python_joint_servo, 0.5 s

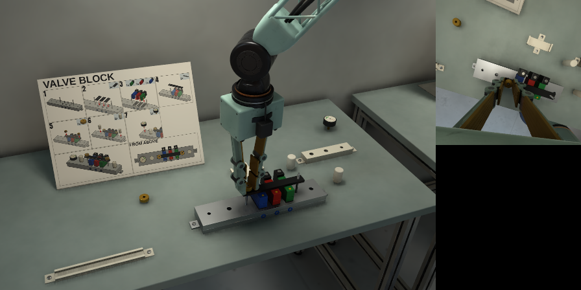R joints 39 30 113 -1 38 -139, 561 -432 107, -1 0 -100, -98 -18 1, 24. Torso joints 24. Camera 928 338 823, -28 -76 -58, -94 34 1
arm.servo_j([0.680, 0.525, 1.964, -0.010, 0.658, -2.424])
arm.gripper.move(0.024)
torso.move(0.024)

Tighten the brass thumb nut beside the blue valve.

arm.servo_j([0.683, 0.524, 1.965, -0.005, 0.657, -2.055])
arm.gripper.move(0.000)
